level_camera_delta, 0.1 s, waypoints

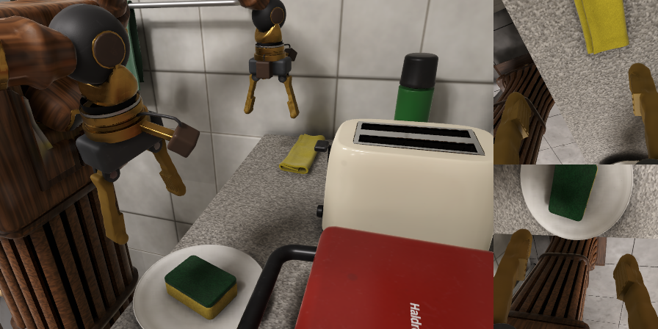R -140 254 394, 6 99 16, -60 16 -79, 85. L 45 277 827, 1 100 0, 91 0 -41, 100. Camera 430, -2 45 89, 100 5 0

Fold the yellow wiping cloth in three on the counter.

R500500500500499500500 L497497494500499501500
